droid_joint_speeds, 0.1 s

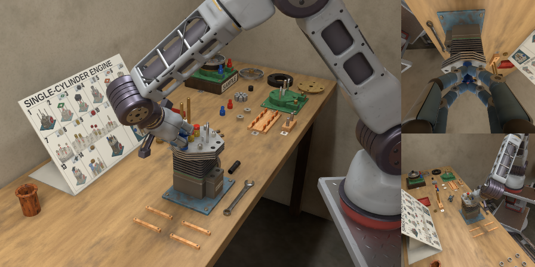R joints -2 32 99 -36 80 53, 757 -133 217, -38 -59 -71, 83 -56 2, 0, tips 18 -7 147, 18 5 147, -18 5 147, -18 -8 146. Torso joints 399. Base. Camera 755 753 761, -5 -85 -52, -100 6 0

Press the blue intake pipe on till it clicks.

[0.02, 0.08, 0.03, -0.03, -0.10, 0.05, 1.00, 0.000, 0.000, 0.000, 0.000, 0.000, 0.000, 0.000, 0.000, 0.000, 0.000, 0.000, 0.000, 0.000, 0.000, 0.000, 0.00]
